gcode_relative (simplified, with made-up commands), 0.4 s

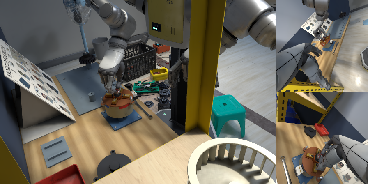R 559 145 117, 6 -2 -100, 94 34 5, 4, tips 17 36 122, 19 66 123, 7 48 70, -11 46 61. L 438 390 187, -1 0 -100, -61 79 0, 104, tips 9 10 133, 26 -112 134, 7 -112 135, -11 -43 71. Base. Camera 930 704 553, -53 -63 -56, -72 69 -8

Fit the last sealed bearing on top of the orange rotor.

T1 G91 G1 X-0.2 Y-0.8 Z-2.4 A0.0 B0.0 C0.0 S0.0
T2 G91 G1 X0.0 Y0.0 Z0.0 A0.0 B0.0 C0.0 S103.1
